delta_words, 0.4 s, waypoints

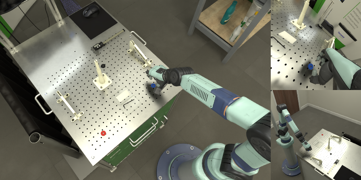R 99 886 440, 0 100 0, -66 0 76, 20, tips 16 22 106, 17 71 108, 6 44 74, -10 40 66, -21 39 60. Camera 914, 0 91 41, 100 -1 0

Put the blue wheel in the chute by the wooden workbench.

R left 2 down 27 near 4 open 1t500499500i499500500m500500500r500500500l500500500
